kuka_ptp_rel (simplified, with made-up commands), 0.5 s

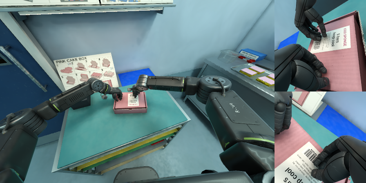R joints 83 26 -100 89 58 -56 68, 575 -28 947, -13 10 -99, 98 17 -11, 6, tips 12 29 104, 17 47 105, 4 47 104, -10 49 101, -23 52 92. L joints 64 39 -74 88 85 -53 -14, 549 87 947, -9 -7 -99, -54 84 -1, 7, tips 12 -29 104, 17 -50 106, 3 -49 105, -10 -50 102, -23 -52 92. Torso joints 781. Base. Head -5 46. Camera 131 -7 1452, 69 -6 -72, -9 -100 0

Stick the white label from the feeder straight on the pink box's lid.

R: PTP_REL {A1 -0.55, A2 -5.25, A3 0.74, A4 -4.03, A5 -0.27, A6 -1.13, A7 0.92}
R: GRIP(14.3)
R: SET_index({index_x 0.5, index_y 2.5, index_z 0.2})
R: SET_middle({middle_x -0.8, middle_y 2.6, middle_z 0.3})
R: SET_ring({ring_x 0.4, ring_y 1.3, ring_z 1.1})
L: PTP_REL {A1 -0.01, A2 0.07, A3 0.01, A4 0.08, A5 0.01, A6 0.01, A7 0.01}
L: GRIP(9.9)
L: SET_middle({middle_x 0.4, middle_y -1.8, middle_z -0.6})
